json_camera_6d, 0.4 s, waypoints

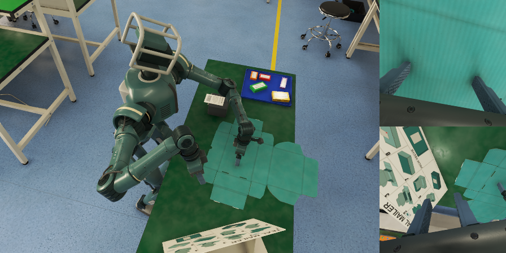R 42 182 1014, 30 71 63, -13 -63 77, 40. L 265 152 1466, -2 66 75, -32 71 -63, 110. Base. Camera 1215, 3 -65 -76
{"right": {"position": [0.042, 0.182, 1.014], "rotation": [-0.945, 0.313, 0.094, -0.132, -0.628, 0.767], "gripper": 0.040}, "left": {"position": [0.265, 0.152, 1.466], "rotation": [0.946, 0.254, -0.201, -0.324, 0.710, -0.626], "gripper": 0.110}, "base": [0.000, 0.000, 0.000]}

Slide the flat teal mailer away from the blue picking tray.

{"right": {"position": [0.043, 0.183, 1.014], "rotation": [-0.945, 0.313, 0.093, -0.132, -0.628, 0.766], "gripper": 0.040}, "left": {"position": [0.227, 0.161, 1.469], "rotation": [0.927, 0.300, -0.227, -0.375, 0.692, -0.617], "gripper": 0.110}, "base": [0.000, 0.000, 0.000]}
